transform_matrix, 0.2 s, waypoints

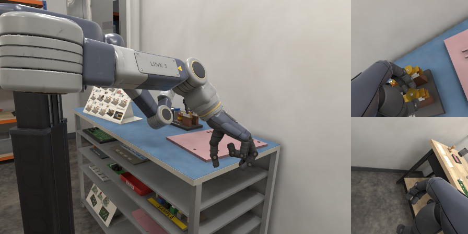R 492 -241 175, 1 0 -100, 100 0 1, 49, tips 15 14 125, 24 79 126, 6 78 125, -10 40 66, -21 40 60. L 416 584 111, 0 1 -100, -60 -80 -1, 19, tips 17 -30 124, 23 -64 125, 6 -64 125, -10 -40 64, -21 -39 58. Base. Camera 366 -797 428, -2 97 -25, 100 3 4
right matrix: 0.000 1.000 0.005 0.492 1.000 0.000 -0.003 -0.241 -0.003 0.005 -1.000 0.175; gripper: 0.049; thumb: 0.015 0.014 0.125; index: 0.024 0.079 0.126; middle: 0.006 0.078 0.125; ring: -0.010 0.040 0.066; little: -0.021 0.040 0.060
left matrix: 0.799 -0.601 -0.001 0.416 -0.601 -0.799 0.012 0.584 -0.007 -0.009 -1.000 0.111; gripper: 0.019; thumb: 0.017 -0.030 0.124; index: 0.023 -0.064 0.125; middle: 0.006 -0.064 0.125; ring: -0.010 -0.040 0.064; little: -0.021 -0.039 0.058
base: 0.000 0.000 0.000

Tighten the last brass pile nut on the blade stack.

right matrix: 0.000 1.000 0.006 0.492 1.000 0.000 -0.003 -0.240 -0.003 0.006 -1.000 0.175; thumb: 0.015 0.014 0.124; little: -0.022 0.040 0.059
left matrix: 0.431 -0.903 0.010 0.416 -0.903 -0.430 0.003 0.585 0.002 -0.011 -1.000 0.112; gripper: 0.003; thumb: 0.018 -0.056 0.113; index: 0.022 -0.051 0.120; middle: 0.005 -0.051 0.120; ring: -0.010 -0.040 0.062; little: -0.020 -0.040 0.055
